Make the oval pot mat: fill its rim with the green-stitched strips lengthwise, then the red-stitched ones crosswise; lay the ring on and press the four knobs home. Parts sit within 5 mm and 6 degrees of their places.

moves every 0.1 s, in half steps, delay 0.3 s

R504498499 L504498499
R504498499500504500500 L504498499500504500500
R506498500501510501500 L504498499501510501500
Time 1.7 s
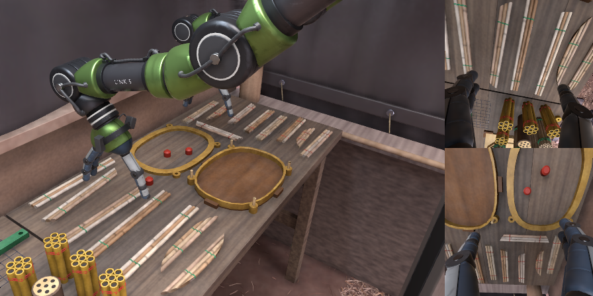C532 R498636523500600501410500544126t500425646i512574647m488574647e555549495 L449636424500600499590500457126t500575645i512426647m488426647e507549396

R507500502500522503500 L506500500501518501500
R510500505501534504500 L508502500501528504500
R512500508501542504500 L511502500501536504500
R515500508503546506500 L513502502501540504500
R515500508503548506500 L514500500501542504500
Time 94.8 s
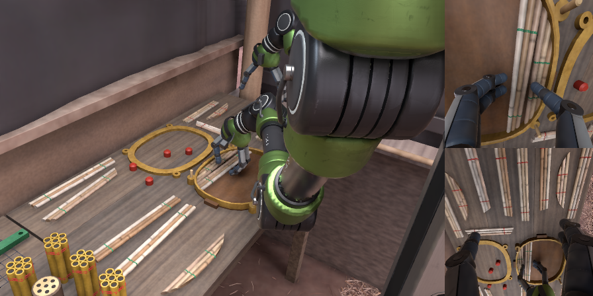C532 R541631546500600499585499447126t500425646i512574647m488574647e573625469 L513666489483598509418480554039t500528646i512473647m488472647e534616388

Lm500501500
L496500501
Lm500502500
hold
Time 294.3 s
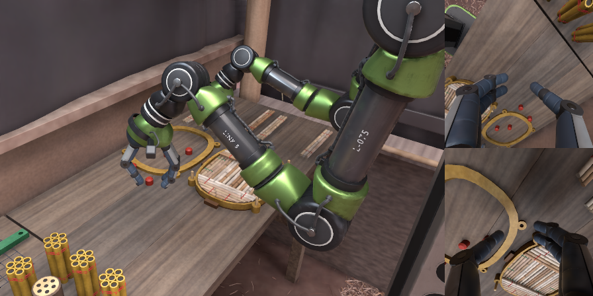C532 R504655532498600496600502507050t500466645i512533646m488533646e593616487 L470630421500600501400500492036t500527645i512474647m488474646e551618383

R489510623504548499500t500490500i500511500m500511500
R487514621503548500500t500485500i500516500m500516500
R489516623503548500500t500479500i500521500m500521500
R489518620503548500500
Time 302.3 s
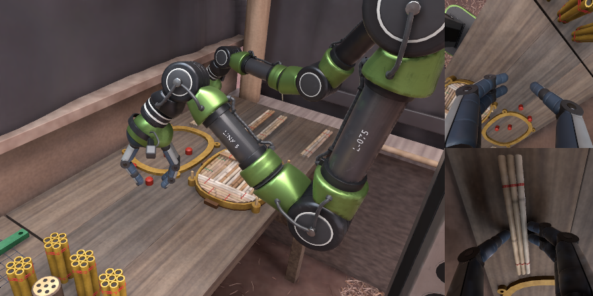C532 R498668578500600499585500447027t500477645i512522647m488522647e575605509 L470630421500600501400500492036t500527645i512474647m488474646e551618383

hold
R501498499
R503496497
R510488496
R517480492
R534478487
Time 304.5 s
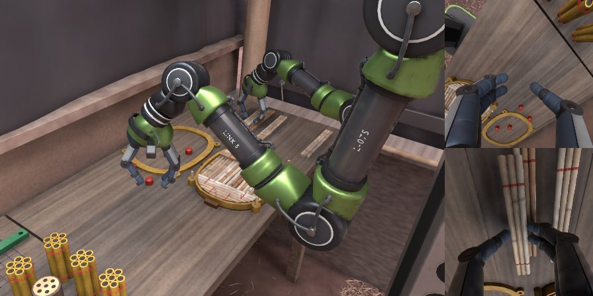C532 R538664564499600500584501446026t500478645i512521646m488522646e604618485 L470630421500600501400500492036t500527645i512474647m488474646e551618383

R501510499
hold
R501506499499502499500
hold
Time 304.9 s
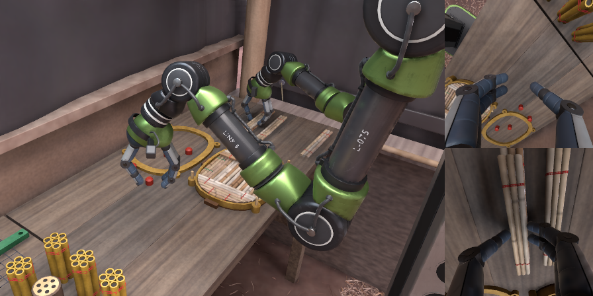C532 R540665563499600500584500446026t500478645i512521646m488522646e605618483 L470630421500600501400500492036t500527645i512474647m488474646e551618383

hold
hold
hold
R500488497
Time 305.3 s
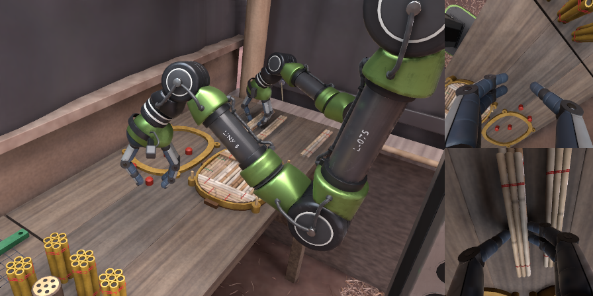C532 R540666563500600499583499445025t500479645i512521646m488521646e605618484 L470630421500600501400500492036t500527645i512474647m488474646e551618383

R500478494501498501500i500498500
R496468484501490501500
R494464467501482501500
R492464450500470500500
R491466437500462500500
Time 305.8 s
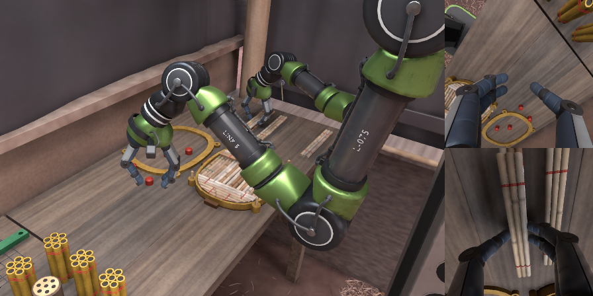C532 R540664563499600499584500446025t500479645i512521646m488521646e605618483 L470630421500600501400500492036t500527645i512474647m488474646e551618383

R490466427500458500500
R487468422500456500500
R487474419501456499500
R487480422503454497500
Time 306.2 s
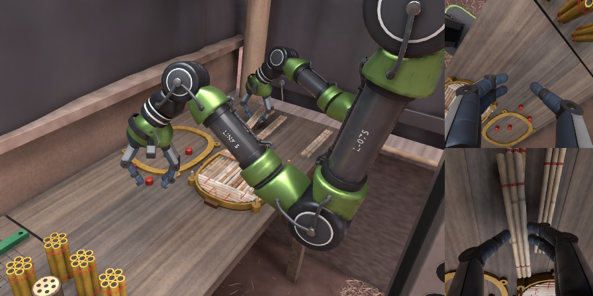C532 R539659555500600500592500462025t500479645i512521646m488521646e607618480 L470630421500600501400500492036t500527645i512474647m488474646e551618383

R489488423503454497500
R489492423504454496500
R490496422503456494500
R489498420503456494500
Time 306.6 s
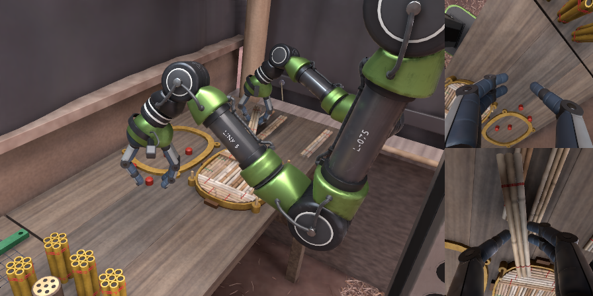C532 R536655543501600502599499485025t500479645i512521646m488521646e610619476 L470630421500600501400500492036t500527645i512474647m488474646e551618383

R489500423503456494500
R487500425503456494500
R488498426503456494500
R487498425504456493500
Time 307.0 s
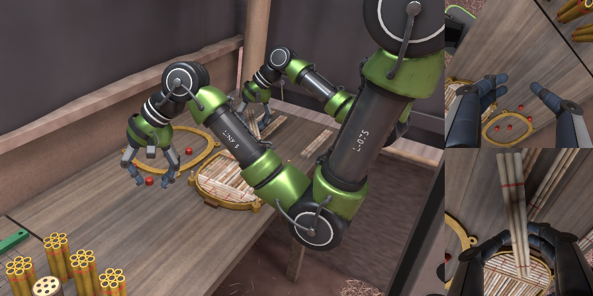C532 R535655531503600504600496509025t500479645i512521646m488521646e613619473 L470630421500600501400500492036t500527645i512474647m488474646e551618383

R487496425504456493500
R489496423504456493500
R489498423502456493500
R489498423502456493500
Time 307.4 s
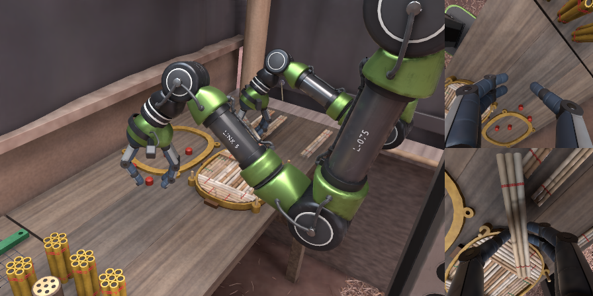C532 R532655519505600508594492532025t500479645i512521646m488521646e615618472 L470630421500600501400500492036t500527645i512474647m488474646e551618383

R487498422500456492500
R487498422502456490500
R489498423502456490500
R489500423502456490500
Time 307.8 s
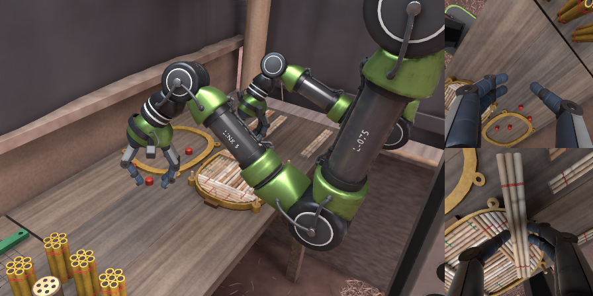C532 R530655508507599511584488553025t500479645i512521646m488521646e616618472 L470630421500600501400500492036t500527645i512474647m488474646e551618383

R489500423502456490500
R488502426502456490500
R491512437500464492500
R493524452499472493500
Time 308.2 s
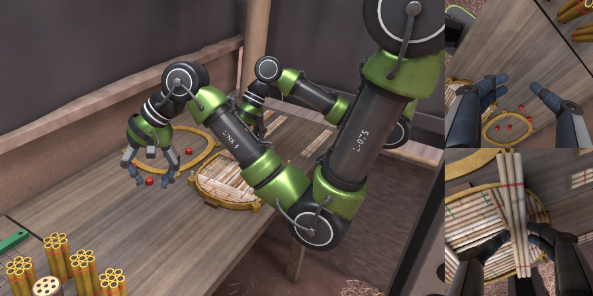C532 R528655496510598515568483571025t500479645i512521646m488521646e615619474 L470630421500600501400500492036t500527645i512474647m488474646e551618383

R497534470499482496500
R499534484
R502524493
R503514497
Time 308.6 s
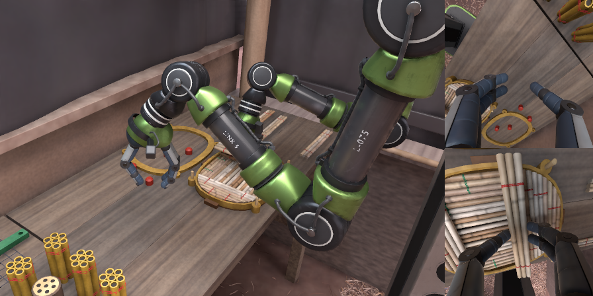C532 R527658487511598517554479582025t500479645i512521646m488521646e613619475 L470630420500600501400500492036t500527645i512474647m488474646e551618383

hold
hold
hold
hold
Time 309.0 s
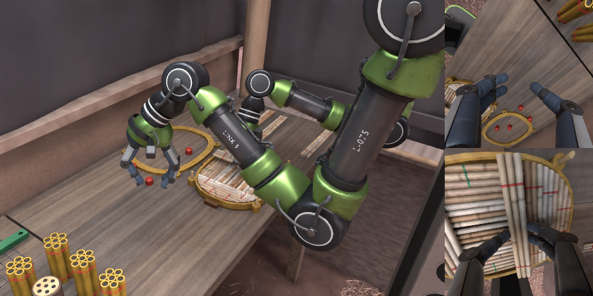C532 R527661487511598517552480583025t500479645i512521646m488521646e613619475 L470630420500600501400500492036t500527645i512474647m488474646e551618383

R500504500
R500508500501502501500
R500512500
R501512499t500501500m500499500
Ri500499500
Rt500499500i500501500m500501500
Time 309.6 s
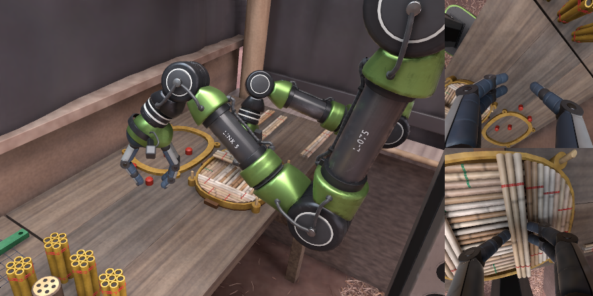C532 R527662487511598517553480582025t500479645i512521646m488521646e614619475 L470630420500600501400500492036t500527645i512474647m488474646e551618383

Rt500498500i500502500m500503500
Rt500496500i500504500m500504500
hold
hold
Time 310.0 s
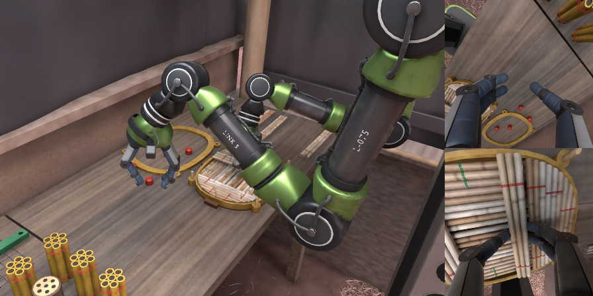C532 R527663487511598518553480582026t500478645i512521646m488522646e614619474 L470630420500600501400500492036t500527645i512474647m488474646e551618383

Rt500497500i500503500
Rt500497500m500502500
R503500503
R504500504
R505500509500498500500t500498501
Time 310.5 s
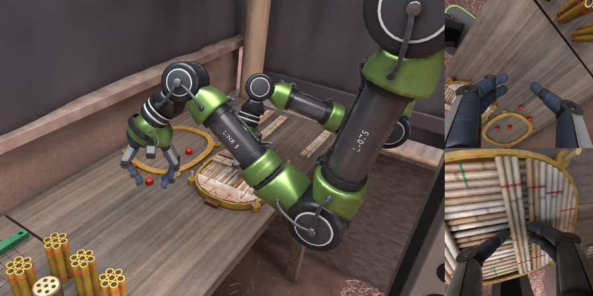C532 R527663487511598517553480582032t500475645i512524646m488524646e614619474 L470630420500600501400500492036t500527645i512474647m488474646e551618383

R507502510m500500501
R508502512500498497500i500499500m500499500
R510502510500498497500
Rt500501500
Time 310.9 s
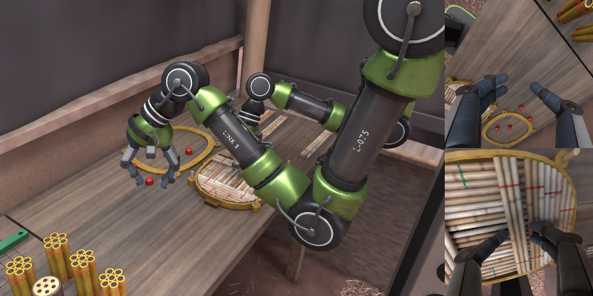C532 R527663487510598517553480582035t500473645i512525646m488526646e614619474 L470630420500600501400500492036t500527645i512474647m488474646e551618383

R508504506
hold
Rt500501500
Rt500502500
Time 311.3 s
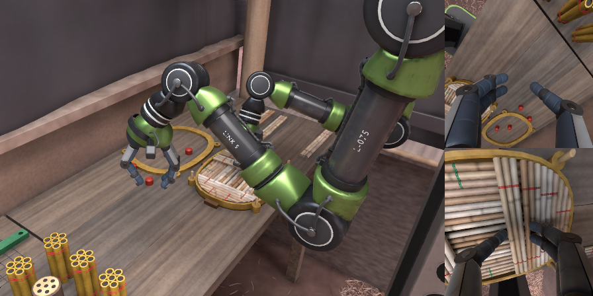C532 R528663489511598517552480583034t500473645i512525646m488525646e614619474 L470630420500600501400500492036t500527645i512474647m488474646e551618383

R503502500
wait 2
R500492497
R500484497
R501480507501506501500
R504480521500514503500i500501500
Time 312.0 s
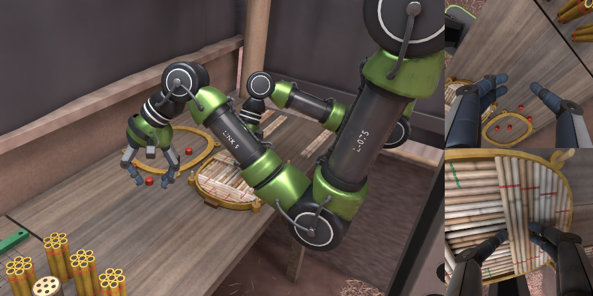C532 R528663489511598517552480583033t500474645i512524646m488525646e614619474 L470630420500600501400500492036t500527645i512474647m488474646e551618383

R508480544500526506500t500499500m500501500
R512478563500536508500
R516476578500542511500m500501501
R518478584500546511500t500499501
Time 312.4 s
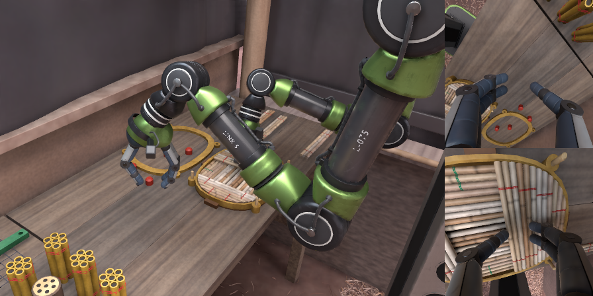C532 R528660491511598517555480581033t500475645i512525646m488525646e614619474 L470630421500600501400500492036t500527645i512474647m488474646e551618383

R520482586498546510500
R520488586498548510500t500499500
R523494586498548510500
R523498586497548511500
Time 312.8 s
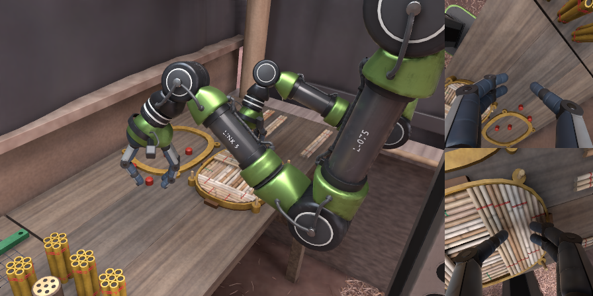C532 R530657502509599514573484567035t500473645i512525646m488526647e615618473 L470630421500600501400500492036t500527645i512474647m488474646e551618383

R525500586495546510500
R524500584495546510500
R523500586496548507500
R521500584496548507500
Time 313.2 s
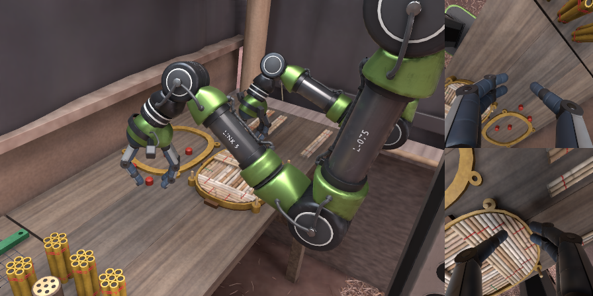C532 R533656515507599509588490546036t500473645i512525646m488526647e615618472 L470630421500600501400500492036t500527645i512474647m488474646e551618383

R518500584496548507500
R518498584496548507500
R518500584496548507500
R520504583494548505500
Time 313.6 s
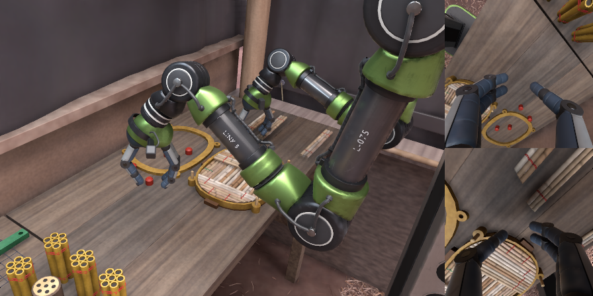C532 R536656529504600504597495523036t500473645i512525646m488526647e613619473 L470630421500600501400500492036t500527645i512474647m488474646e551618383

R518506584496548504500
R520510583497548503500
R518510584500548503500
R521512584501548501500
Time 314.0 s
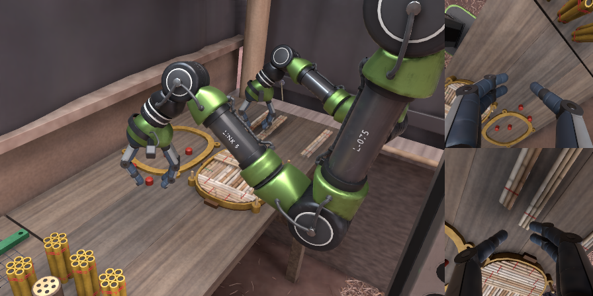C532 R539657542502600500600498497036t500473645i512525646m488526647e610619477 L470630421500600501400500492036t500527645i512474647m488474646e551618383

R520512586501548501500
R520512586501548499500
R520516580501544499500
R516520570501540499500
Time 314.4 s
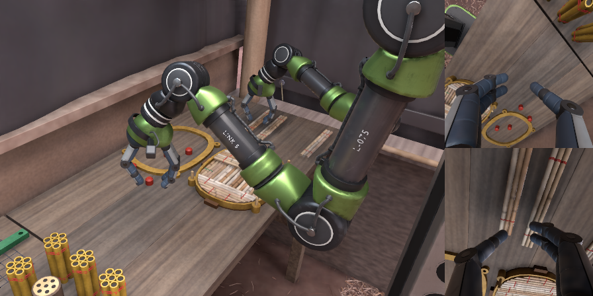C532 R541659555500600499596499471036t500473645i512525646m488526647e607618481 L470630421500600501400500492036t500527645i512474647m488474646e551618383

R512526549503528500500
R508528526
R504522510
hold
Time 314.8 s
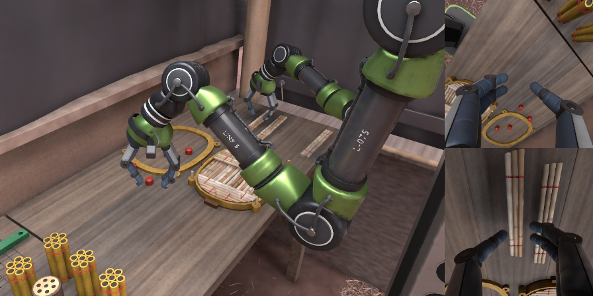C532 R544662567500600498586499450036t500473645i512525646m488526647e604618487 L470630421500600501400500492036t500527645i512474647m488474646e551618383

R501504499500500500500
hold
hold
hold
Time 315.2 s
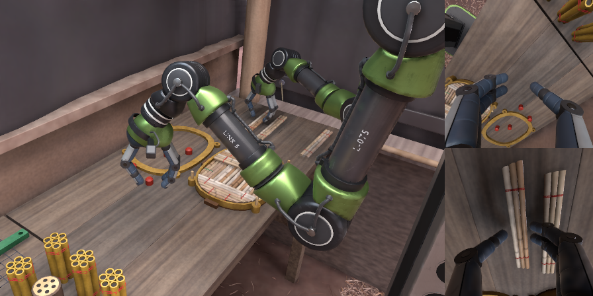C532 R544665570500600499584499446036t500473645i512525646m488526647e604618487 L470630421500600501400500492036t500527645i512474647m488474646e551618383

R501506499
R501512499
R501514499
R501512499501500501500
hold
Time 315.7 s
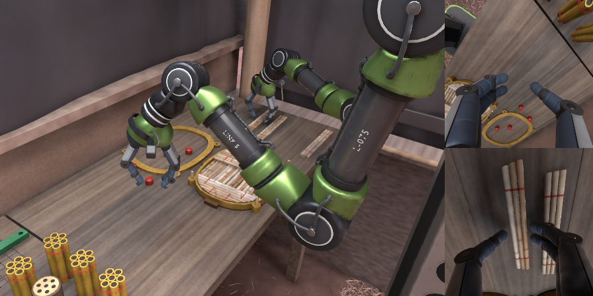C532 R545666569500600499584499446036t500473645i512525646m488526647e604618487 L470630421500600501400500492036t500527645i512474647m488474646e551618383

hold
hold
Rt500504501i500497501m500495500
Ri500496501
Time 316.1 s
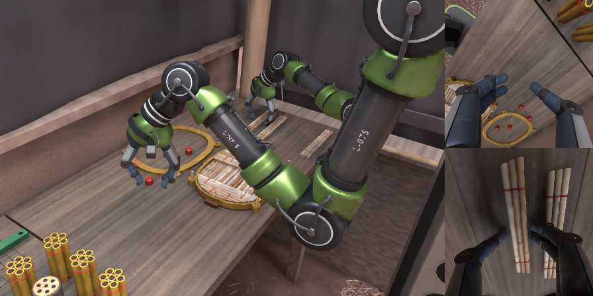C532 R545668570500600499584500446036t500473645i512525646m488526647e604618486 L470630421500600501400500492036t500527645i512474647m488474646e551618383

Rt500505500i500496500m500495500
Rt500503499i500498499m500498499
Rt500504498i500497499m500497499
R501500499t500504499
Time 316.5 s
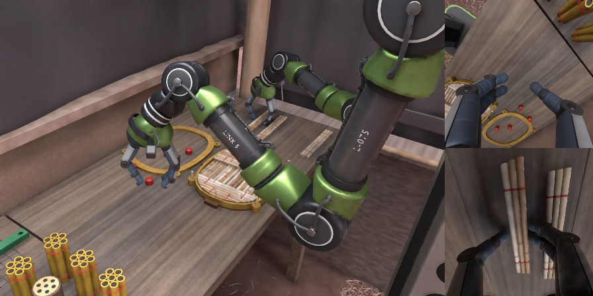C532 R545668570500600499584500446029t500476646i512522647m488522647e604618486 L470630421500600501400500492036t500527645i512474647m488474646e551618383

hold
Rt500502500
hold
hold
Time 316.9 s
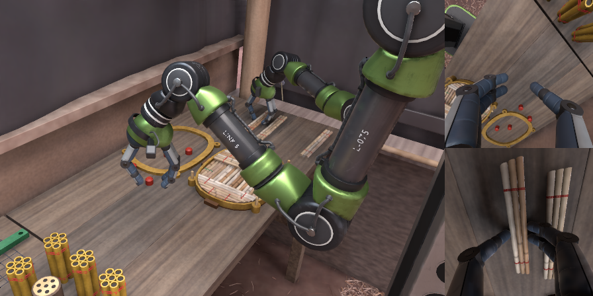C532 R545668570500600499584500446026t500478645i512521646m488521646e604618486 L470630421500600501400500492036t500527645i512474647m488474646e551618383

hold
R500496497
R504492493
R509488489
R515484481
R521482472
R530484461
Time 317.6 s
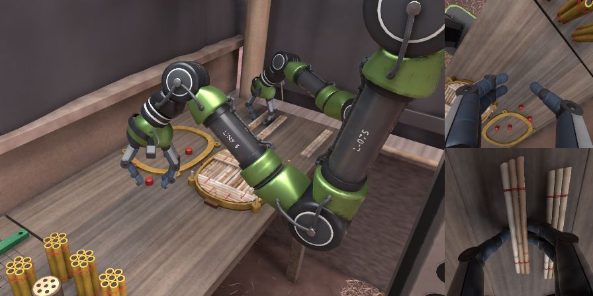C532 R545667569500600499584500446027t500477645i512521646m488521646e604618486 L470630421500600501400500492036t500527645i512474647m488474646e551618383

R535488456
R538492456
R535496459
R529496467
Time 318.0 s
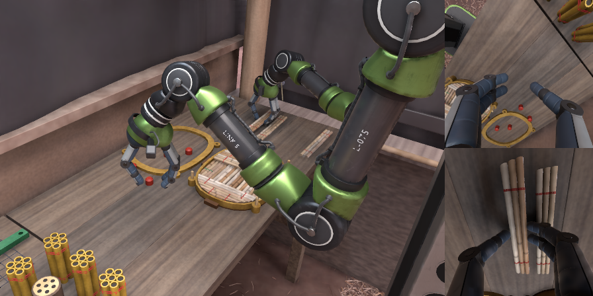C532 R548665565500600499584500446026t500477646i512521646m488521646e608618481 L470630421500600501400500492036t500527645i512474647m488474646e551618383

R524500473
R515502484
R507508490
R503510497
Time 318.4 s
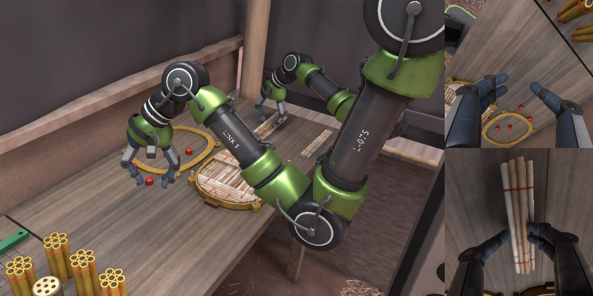C532 R553664559499600500584500446026t500477646i512521646m488521646e611619475 L470630421500600501400500492036t500527645i512474647m488474646e551618383

R501512499
hold
hold
hold
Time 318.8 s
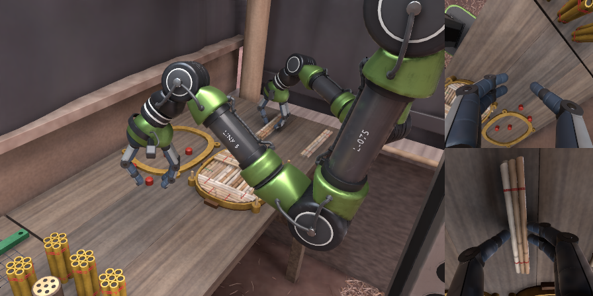C532 R554665558500600499584500446026t500477645i512521646m488521646e612619474 L470630421500600501400500492036t500527645i512474647m488474646e551618383

hold
hold
R503490497
R502480496500498500500
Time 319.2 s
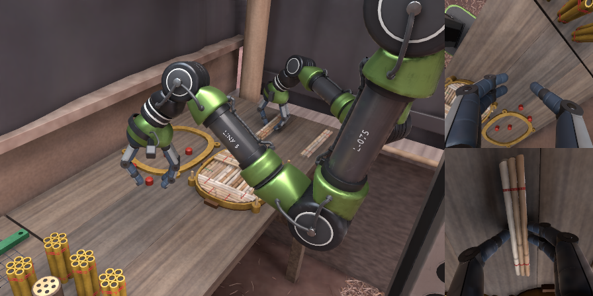C532 R554666558500600499584500446026t500478645i512521646m488520646e612619473 L470630421500600501400500492036t500527645i512474647m488474646e551618383

R496468484500492500500m500499500
R488460470500484500500
R481456450500474500500
R474454434500468500500
R470456424500462500500
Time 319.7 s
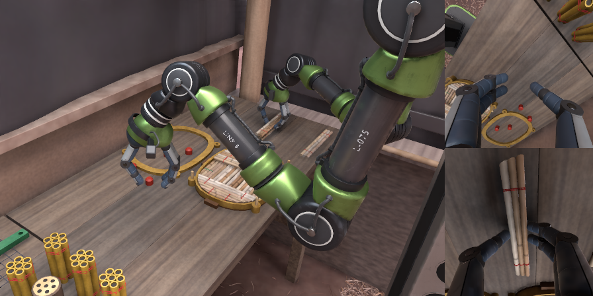C532 R554664557500600499585500448025t500478645i512520646m488520646e612619473 L470630421500600501400500492036t500527645i512474647m488474646e551618383

R467460421499460501500i500498500
R467472421497458503500
R466482420494456503500t500502500
R466490420493456504500
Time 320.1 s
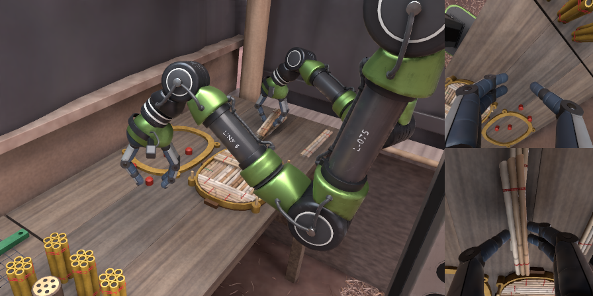C532 R550657547500600500593500463025t500478645i512520646m488520646e614618470 L470630421500600501400500492036t500527645i512474647m488474646e551618383

R465494418493456504500i500498499m500498500
R467496418494458505500t500503499
R467498418494458505500
R467498418493458507500
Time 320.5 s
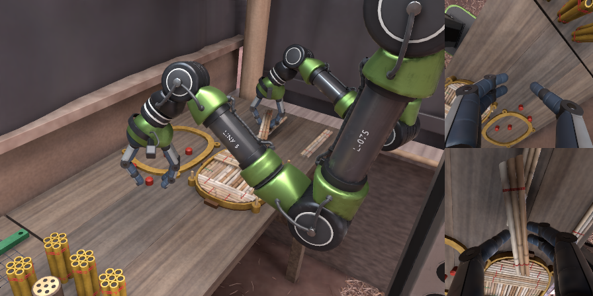C532 R544654535499600497599500485025t500478646i512520647m488520646e616618469 L470630421500600501400500492036t500527645i512474647m488474646e551618383

R467496418493456507500
R465496418494456508500
R465496418494456508500
R466498417494458508500
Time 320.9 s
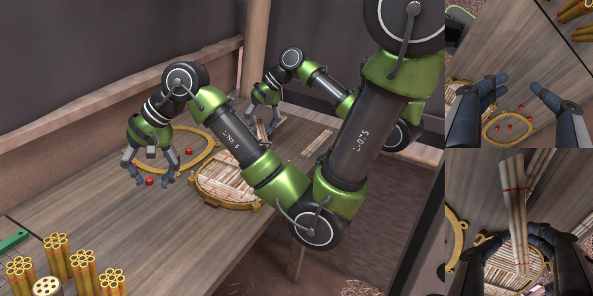C532 R539654522497600494600503508024t500479645i512520646m488520647e618618468 L470630421500600501400500492036t500527645i512474647m488474646e551618383

R468498415494458508500
R466500414496458507500
R465500415495456510500
R465500415495456510500
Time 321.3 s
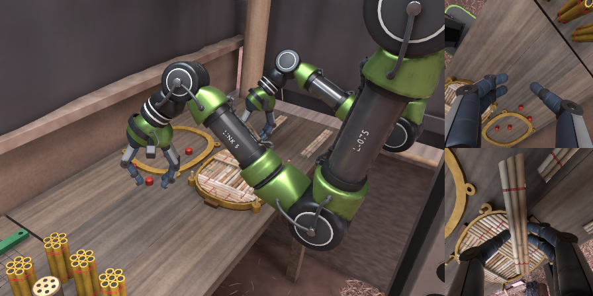C532 R533653509495599491595507531024t500479645i512520646m488520647e620618468 L470630421500600501400500492036t500527645i512474647m488474646e551618383

R468500415495456510500
R468500415495458510500
R468500415495458510500
R468500415495458510500
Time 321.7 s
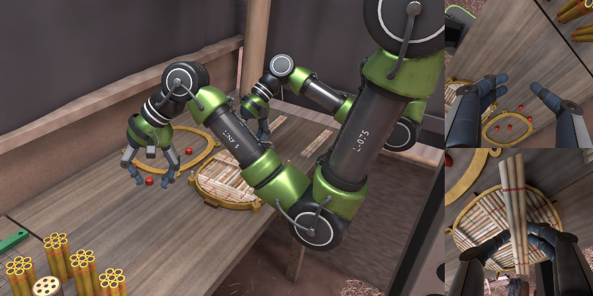C532 R528654496494599488585512552024t500479645i512520646m488520647e620618470 L470630421500600501400500492036t500527645i512474647m488474646e551618383

R467500418497458511500
R467502418497458511500
R469506423497460511500
R475520438497468508500
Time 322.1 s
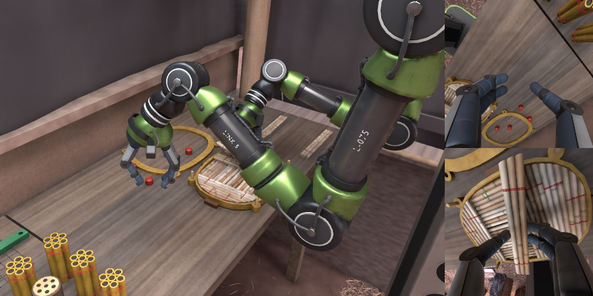C532 R522654483492598484570517569024t500479645i512520646m488520647e618618473 L470630421500600501400500492036t500527645i512474647m488474646e551618383

R484536460498478507500
R492542480
R497538491
R501526499
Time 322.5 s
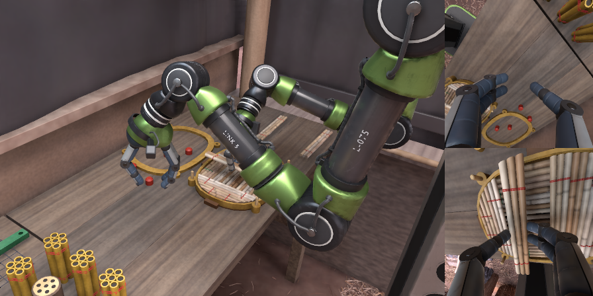C532 R517656472491598482554521582024t500479645i512520646m488520647e615619474 L470630420500600501400500492036t500527645i512474647m488474646e551618383

hold
hold
R501500499
hold
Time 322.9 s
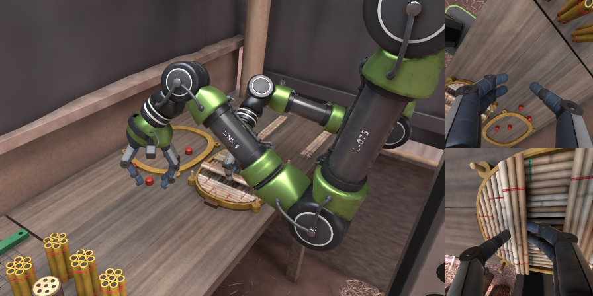C532 R517661470490598481551522584024t500479645i512520646m488520647e615619474 L470630420500600501400500492036t500527645i512474647m488474646e551618383

hold
R500502500503500500500
R501506501506502497500
R501508501
R501508501t500501500
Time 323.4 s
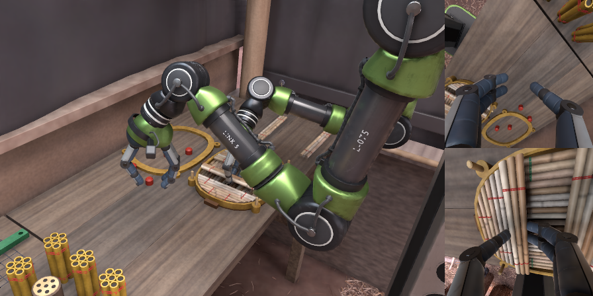C532 R517662470490598481551522584024t500479645i512520646m488520647e615619474 L470630420500600501400500492036t500527645i512474647m488474646e551618383

Ri500499500m500499500
Rt500499500i500501500m500501500
Rt500498500i500503500m500503500
Rt500496500i500504500m500504500
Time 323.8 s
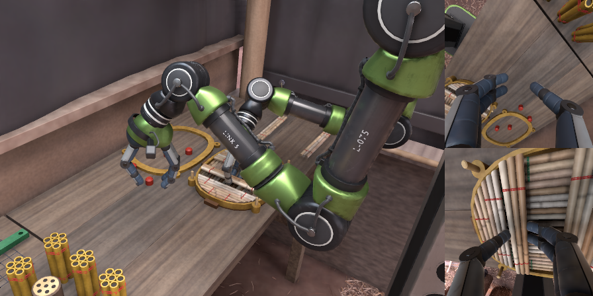C532 R517663471491598483552519584025t500479646i512520646m488520647e615619474 L470630420500600501400500492036t500527645i512474647m488474646e551618383

Rt500495500i500504500m500505500
hold
Rt500495500i500501500
Rt500498500
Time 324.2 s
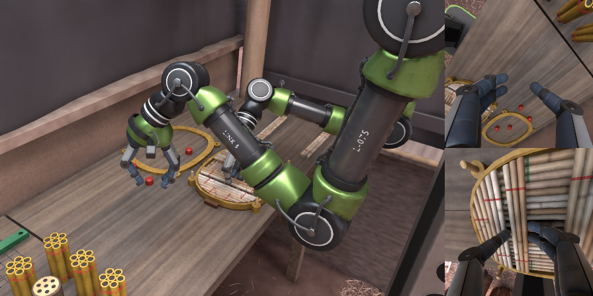C532 R517663471491598483552519584030t500477645i512524646m488524647e615619474 L470630421500600501400500492036t500527645i512474647m488474646e551618383

R500500497
R499498496
R499498493
R496498490499500501500m500501500
